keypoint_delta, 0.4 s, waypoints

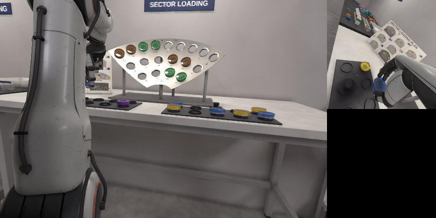R -349 65 864, -1 99 12, -61 -10 79, 46, tips 21 33 176, 34 100 178, 8 100 177, -14 59 81, -31 59 73. Base. Camera 1007, 1 21 98, 100 -5 0

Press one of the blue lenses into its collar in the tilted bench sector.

R583462481488495568507478541t504537489i498481495m500482494r500502498l500500499 B500500500
